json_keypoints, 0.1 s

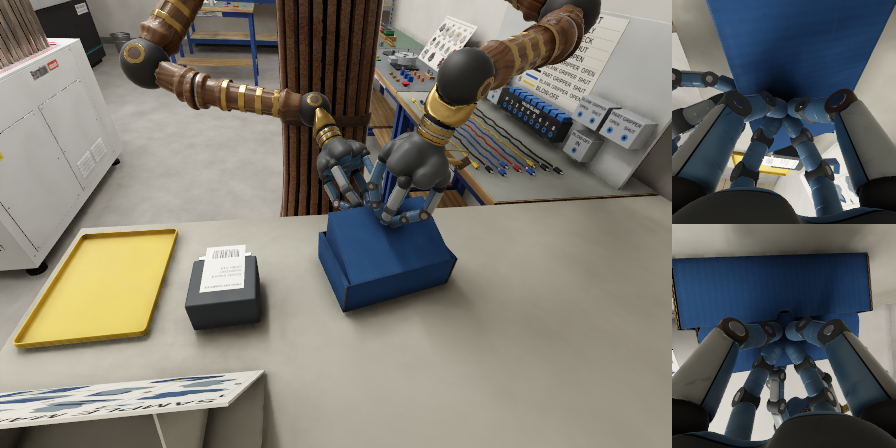R 638 32 109, 77 39 -50, 8 73 68, 12, tips 0 -16 179, 16 0 179, 0 16 179, -16 0 178. L 708 55 143, 0 -28 -96, 52 82 -24, 8, tips 0 18 176, 12 5 174, 5 -9 174, -6 2 175. Base. Camera 1204 -123 549, -76 12 -64, 10 99 6
{"right": {"points": [545.6, -14.7, 169.5, 637.0, 19.9, 98.0, 639.7, 43.3, 120.0], "thumb": [0.0, -15.9, 178.7], "index": [15.8, 0.1, 178.9], "middle": [0.1, 15.9, 178.6], "ring": [-15.5, 0.2, 178.3]}, "left": {"points": [708.0, 89.2, 258.4, 715.4, 66.5, 140.0, 701.2, 43.9, 146.7], "thumb": [0.0, 17.7, 175.9], "index": [12.0, 5.4, 174.2], "middle": [5.2, -9.4, 174.3], "ring": [-6.2, 2.3, 174.8]}, "base": [0.0, 0.0, 0.000]}

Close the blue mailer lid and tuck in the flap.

{"right": {"points": [546.6, -14.8, 169.5, 638.1, 19.7, 97.9, 640.8, 43.4, 120.3], "thumb": [0.0, -16.0, 178.7], "index": [15.9, 0.1, 178.7], "middle": [-0.4, 15.7, 178.2], "ring": [-21.5, 1.2, 181.3]}, "left": {"points": [703.8, 87.7, 253.6, 714.3, 68.0, 134.5, 697.1, 40.1, 142.3], "thumb": [0.0, 20.3, 177.0], "index": [16.4, 4.1, 177.1], "middle": [6.1, -13.4, 176.8], "ring": [-9.0, 2.7, 176.9]}, "base": [0.1, 0.0, 0.000]}
